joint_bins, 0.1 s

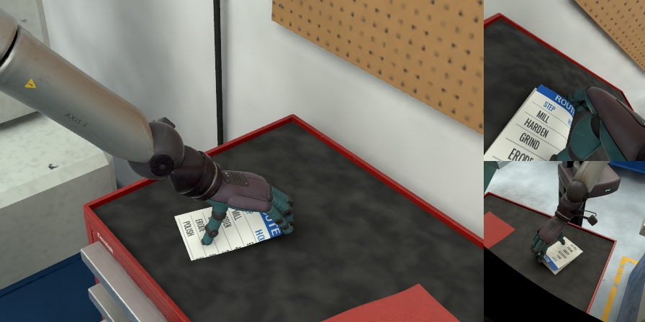R joints -11 35 -50 119 37 -1 2, 437 -300 17, 5 -12 -99, 43 -89 13, 96, tips 16 -21 118, 21 103 125, 4 102 125, -12 99 121, -27 98 105. Torso joints 718. Camera -317 -375 720, 79 9 -60, 12 -99 1

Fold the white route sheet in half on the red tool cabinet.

131 129 129 124 127 136 127 250 128 132 130 128 126 128 128 128 128 128 125 128 128 125 129 128
